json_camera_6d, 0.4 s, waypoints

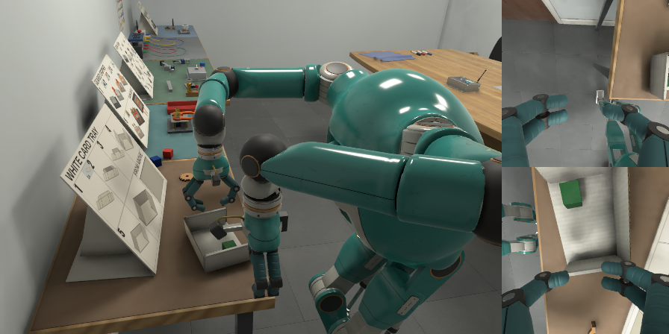R -99 101 996, -1 89 46, -95 13 -28, 41, tips 0 -30 130, 12 28 131, -12 28 131. L 14 193 679, -2 88 47, -19 -47 86, 45, tips 0 31 129, 12 -30 131, -12 -30 131. Base. Camera 629, 2 -88 -47
{"right": {"position": [-0.099, 0.101, 0.996], "rotation": [0.305, 0.443, -0.843, -0.952, 0.128, -0.277], "gripper": 0.041, "thumb": [0.000, -0.030, 0.130], "index": [0.012, 0.028, 0.131], "middle": [-0.012, 0.028, 0.131]}, "left": {"position": [0.014, 0.193, 0.679], "rotation": [-0.982, 0.071, -0.175, -0.188, -0.469, 0.863], "gripper": 0.045, "thumb": [0.000, 0.031, 0.129], "index": [0.012, -0.030, 0.131], "middle": [-0.012, -0.030, 0.131]}, "base": [0.000, 0.000, 0.000]}

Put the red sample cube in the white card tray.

{"right": {"position": [-0.163, 0.037, 1.113], "rotation": [0.164, 0.457, -0.875, -0.986, 0.062, -0.152], "gripper": 0.041, "thumb": [0.000, -0.030, 0.130], "index": [0.012, 0.028, 0.131], "middle": [-0.012, 0.028, 0.131]}, "left": {"position": [0.014, 0.193, 0.679], "rotation": [-0.982, 0.071, -0.175, -0.188, -0.468, 0.864], "gripper": 0.045, "thumb": [0.000, 0.031, 0.129], "index": [0.012, -0.031, 0.131], "middle": [-0.012, -0.031, 0.131]}, "base": [0.000, 0.000, 0.000]}
